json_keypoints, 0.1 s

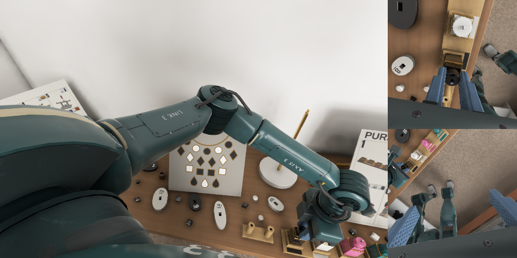R 373 -242 413, 0 0 -100, 0 -100 0, 110. L 427 -36 90, 1 1 -100, -89 -46 -1, 21. Base. Head 42 42. Camera 91 56 623, 55 50 -67, 67 -74 0
{"right": {"points": [372.9, -242.1, 532.9, 372.9, -177.0, 412.9, 372.9, -307.0, 412.9]}, "left": {"points": [426.7, -36.9, 210.2, 409.1, -45.5, 90.1, 445.5, -26.4, 90.4]}, "base": [0.0, 0.0, 0.000], "head": [0.733, 0.733]}

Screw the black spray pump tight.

{"right": {"points": [373.1, -242.1, 532.9, 373.1, -177.0, 412.9, 373.1, -307.0, 412.8]}, "left": {"points": [427.4, -36.2, 209.4, 402.6, -49.2, 89.4, 452.0, -22.8, 89.4]}, "base": [0.1, -0.2, 0.000], "head": [0.732, 0.733]}
